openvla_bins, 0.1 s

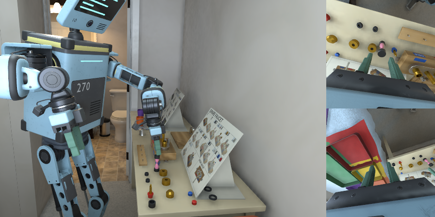R -249 118 660, 22 95 23, -4 -22 97, 33. L -24 188 1024, 13 96 25, -15 -23 96, 46. Base. Camera 1317, 4 -97 -22

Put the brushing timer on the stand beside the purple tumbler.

128 128 128 128 128 128 77 128 133 130 128 128 128 107 128 128 128
